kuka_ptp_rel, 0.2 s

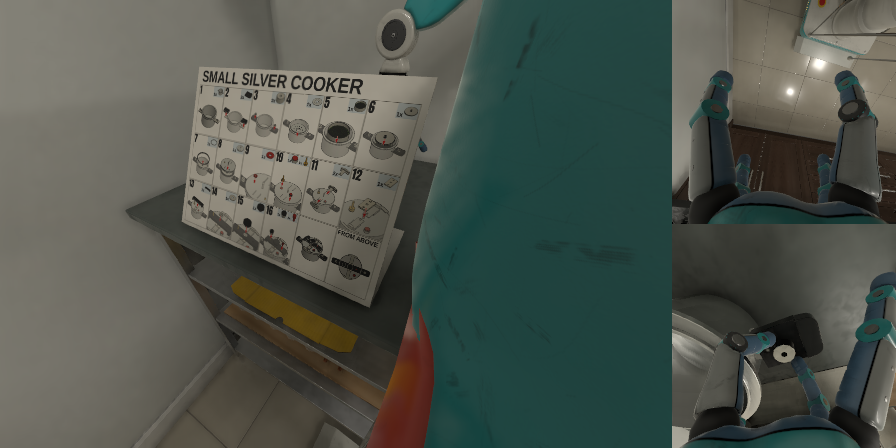R joints 39 108 -74 107 100 -51 -112, 287 -584 96, 0 0 -100, -48 88 0, 30, tips 0 -22 123, 96 0 108, 0 21 123, -97 0 108. L joints 63 82 -69 140 -95 80 -48, 299 297 166, 0 0 -100, -50 -87 0, 126, tips 0 73 123, 73 0 123, 0 -73 123, -73 0 123. Torso joints 505. Base. Head -60 38. Camera 119 -75 291, 39 -68 -62, -87 -50 0

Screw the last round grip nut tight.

R: GRIP(21.0)
R: SET_thumb({thumb_x 0.0, thumb_y 4.9, thumb_z -0.4})
R: SET_middle({middle_x 0.0, middle_y -5.3, middle_z -0.1})
